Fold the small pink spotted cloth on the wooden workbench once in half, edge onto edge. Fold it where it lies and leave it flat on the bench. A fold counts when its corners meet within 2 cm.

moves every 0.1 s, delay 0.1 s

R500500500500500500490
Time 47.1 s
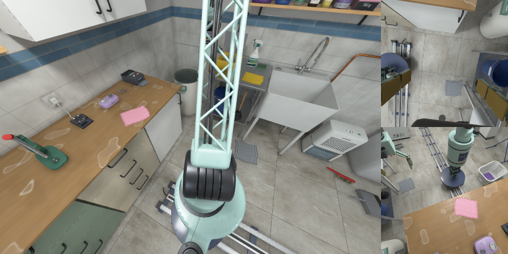C551 R525625472500600500545500589176e518465380

R491501496500501500500
R476502491500502500479
R460503486500503500500
R451504483500504500481
R448505481500505500500
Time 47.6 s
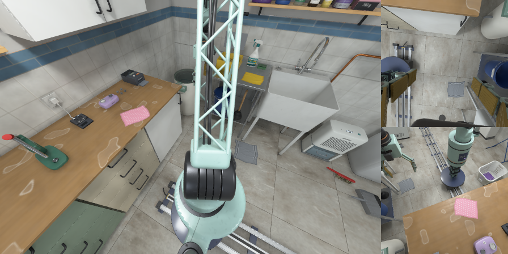C551 R513626467500600500548500587152e513464379

R447504480500505500488
R448505481499505501500
R448506481499504501487
R448506481499504502500
R447506481499504502487
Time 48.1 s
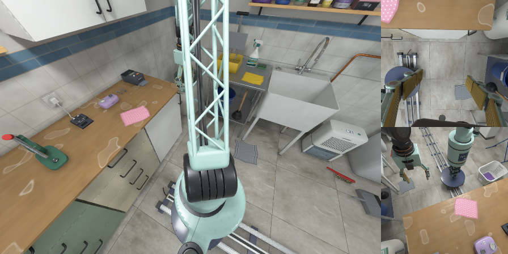C551 R485629457502600501556498583124e498461374

R447506481499505502500
R447507481499505502488
R448507481500505502500
R448508481500504502488
R448508481499504502500
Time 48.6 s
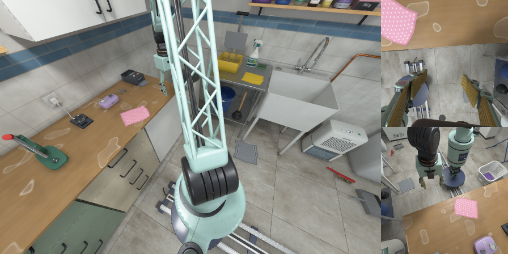C551 R458632447502600501564498577100e483461370

R447508481499505502488
R448509482499505502500
R448510481499504502487
R448511482500504502500
R448512481500505502487
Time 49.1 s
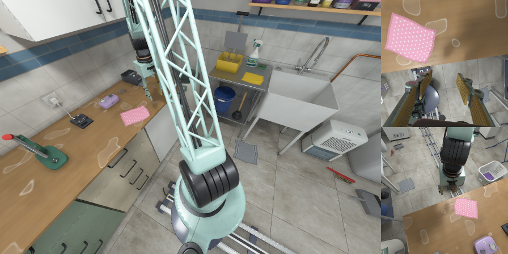C551 R430637437502600500570499572072e466463368

R448512481499505502500
R448514482499505502488
R448515482499505502500
R449516481500504502488
R450518482500504502500
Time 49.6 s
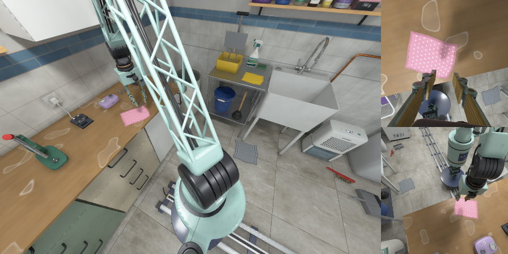C551 R403644427502600500576499565048e449469366

R450520483500505502487
R452524483499505502500
R454528484500504502500
R462528487500504502500
R472526491500503502500
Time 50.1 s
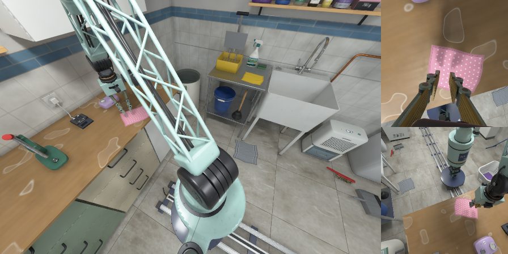C551 R378656417502600500581498558030e430479364

R484518495500502502500
hold
R499501501
hold
hold
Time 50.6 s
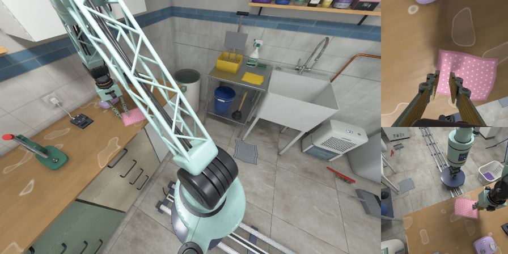C551 R372662415501600500583499556030e423484365

hold
R500500500
R500502499
R499504498
R499506498
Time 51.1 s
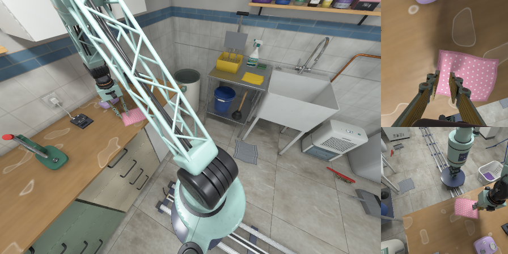C551 R372663415500600500583500556030e423484365

R499506498500501500500
R499506498
R499505498
R499505498
R499505498
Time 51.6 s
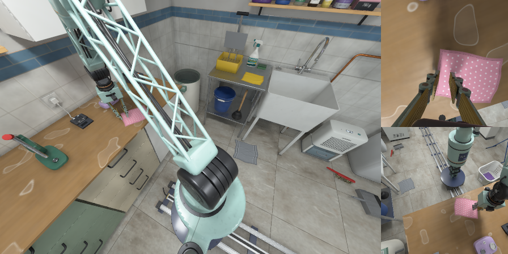C551 R371666414500600500583500555030e422486366

R499506498
R500506498
R500505499
R500505500
R500506501
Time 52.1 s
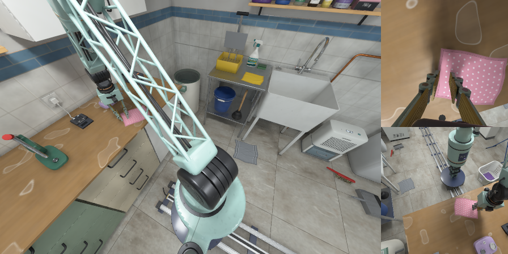C551 R371669413500600500583500555030e420488366

R500506500
R500500500
hold
hold
hold
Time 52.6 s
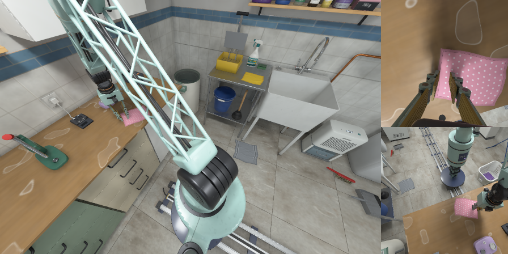C551 R371670413500600500583500555030e420488367

hold
hold
R500501501500500500494
R501502501500500500490
R502503501500500500490
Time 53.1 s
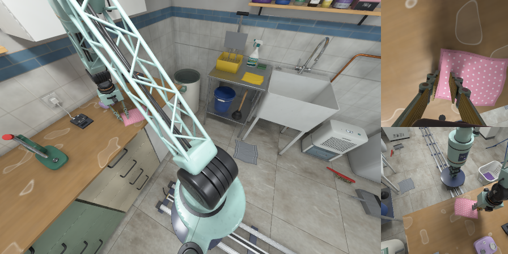C551 R371670414500600500583500555025e420488367

R502502501500500500490
R502503501500500500490
R502502501500500500494
R502502501
R501502502
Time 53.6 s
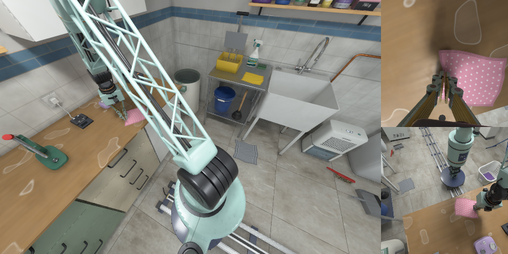C551 R372670414500600500583500556002e421489367

R502502502
hold
hold
hold
R502494501
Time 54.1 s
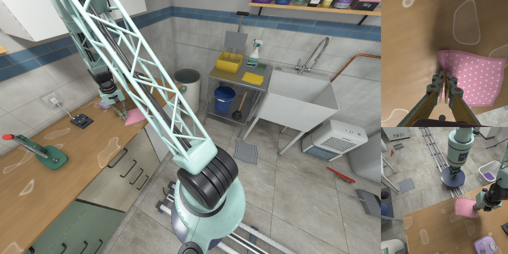C551 R372670415500600500583500556002e421489368

R503486502
R505481504498500503500
R508481506496500506500
R515483509493500509500
R518484511491500513500
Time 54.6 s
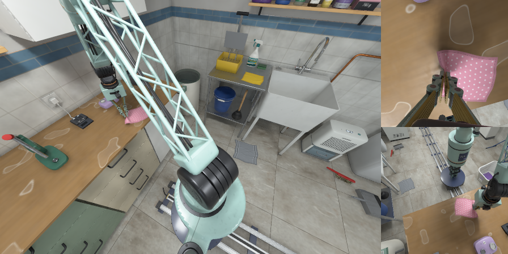C551 R375663416494600497583506556002e427484367

R523487515489500515500
R526490517489500515500
R528495520489500515500
R529500520490500515500
R529506520490500515500
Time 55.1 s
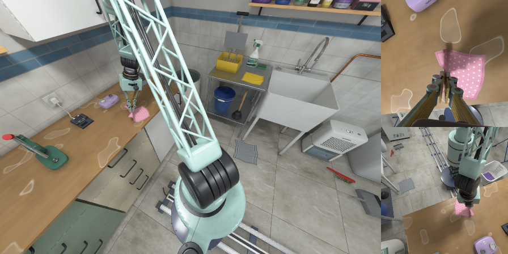C551 R388657425470593480578536552002e447482381

R527509518490500515500
R524513517490500515500
R520515513490500515500
R516516510490500515500
R512515508490501514500
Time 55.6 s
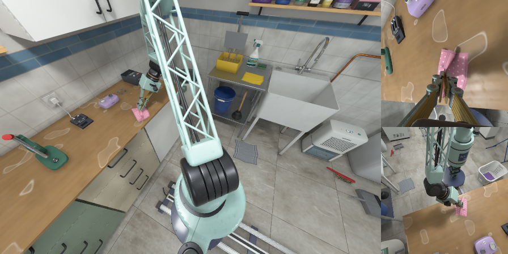C551 R400663433448578465564563544002e464495402

R508513505492501512500
R504509502494500509500
R502505500497500505500
hold
hold
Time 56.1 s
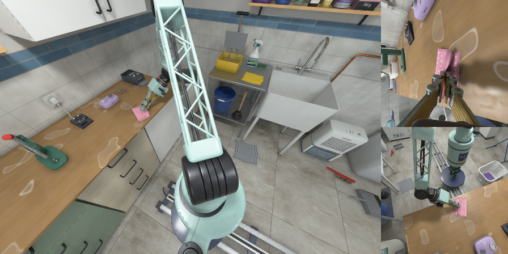C551 R404668435436564457553577536002e473510416

hold
R500500500500500500512
R499498499
R498496499500500500522
R497495498
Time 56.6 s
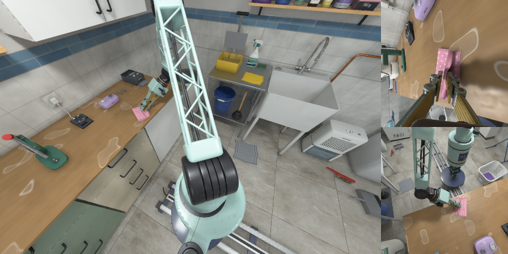C551 R403667435436564457553577536018e473510416

R498495499500500500504
R501496501
R505496503
R512496508
R518493512500500499522
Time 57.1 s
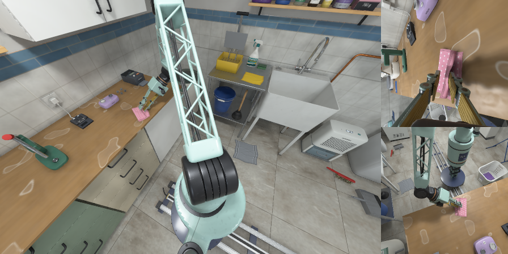C551 R404665435436564458553577536028e473508415

R522485515502500497500
R521476513504500493540
R518467507507500489536
R515463501509500486540
R512461492510499484540
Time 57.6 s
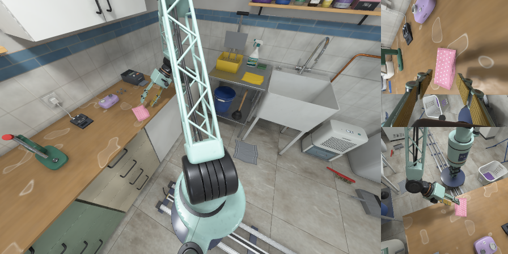C551 R415654441443573463561568540080e479498409

R510464485510499483540
R510468479510499483540
R511473477510499484540
R511480478509499484540
R508485480508499485531
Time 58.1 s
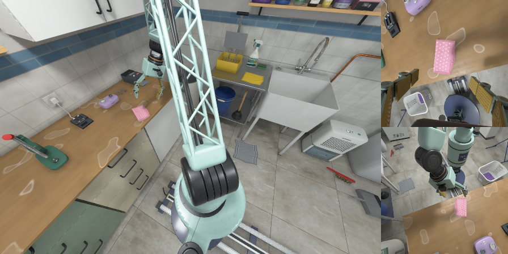C551 R421637433465591479576541550152e476471382

R504492488505499490500
R501497495502499495500
hold
hold
hold
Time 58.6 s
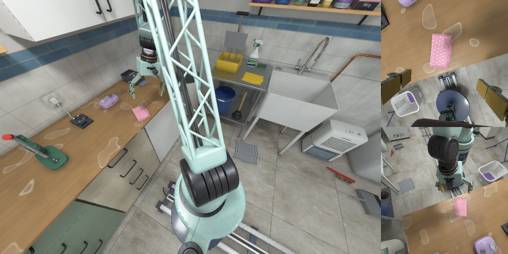C551 R423634428476596485580528553176e473463371

hold
hold
hold
hold
hold
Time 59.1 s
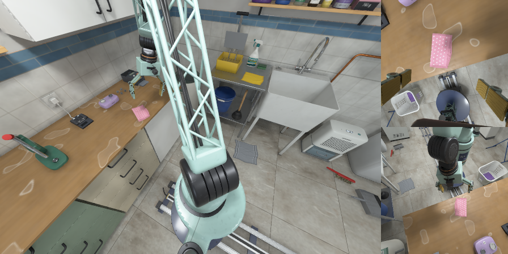C551 R422634428477596484580528553176e472463371

hold
hold
hold
hold
hold
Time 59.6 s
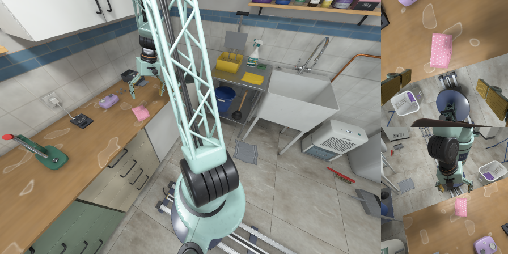C551 R422634428477596484580528553176e472463371

hold
hold
hold
